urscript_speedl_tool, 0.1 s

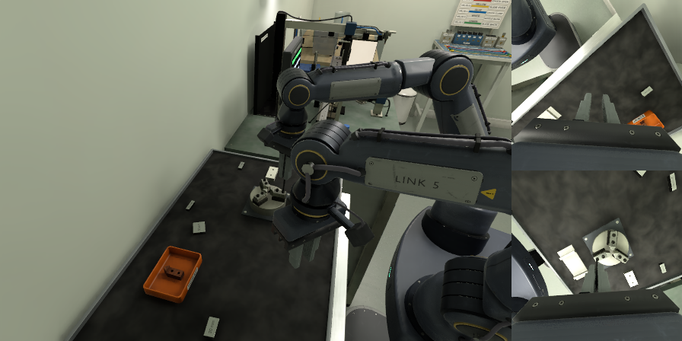R 87 443 575, 0 100 0, -78 0 62, 4. L 94 429 314, 0 100 0, -87 0 -48, 20. Base. Camera 1530, 2 60 80, 100 -3 0

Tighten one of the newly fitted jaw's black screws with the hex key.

speedl(in_tool([0.004, -0.005, -0.005, 0.01, 0.01, -2.04]), a=5) # right
rq_move(255) # right
speedl(in_tool([0.000, 0.000, 0.000, 0.00, 0.00, 0.00]), a=5) # left
rq_move(209) # left
set_base([0.000, 0.000, 0.00])
